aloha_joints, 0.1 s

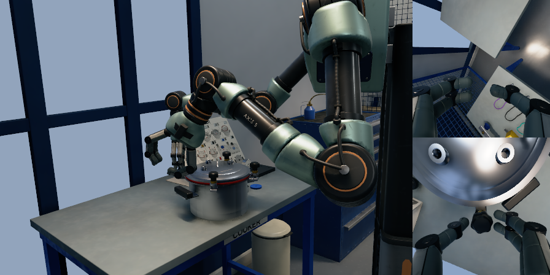R joints 37 -3 61 -2 -98 -98, 606 -211 187, 0 0 -100, -17 99 0, 40, tips 0 -29 146, 12 29 147, -12 28 146. L joints -12 28 141 19 -90 21, 438 282 319, 58 0 -81, -81 0 -58, 25, tips 0 22 130, 12 -20 131, -12 -20 130. Torso joints 943. Base. Camera 71 1016 556, 32 -92 -20, -95 -32 -4
[-0.205, 0.489, 2.463, 0.326, -1.574, 0.373, 0.20, 0.000, 0.022, 0.130, 0.012, -0.020, 0.131, -0.012, -0.020, 0.130, 0.650, -0.051, 1.067, -0.038, -1.718, -1.714, 0.32, 0.000, -0.029, 0.146, 0.012, 0.029, 0.147, -0.012, 0.028, 0.146, 0.943, 0.000, 0.000, 0.000]

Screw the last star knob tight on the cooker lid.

[-0.205, 0.489, 2.463, 0.326, -1.574, 0.373, 0.20, 0.000, 0.022, 0.130, 0.012, -0.021, 0.130, -0.012, -0.020, 0.130, 0.650, -0.051, 1.068, -0.038, -1.719, -1.691, 0.30, 0.000, -0.027, 0.146, 0.012, 0.026, 0.146, -0.012, 0.026, 0.146, 0.943, 0.000, 0.000, 0.000]
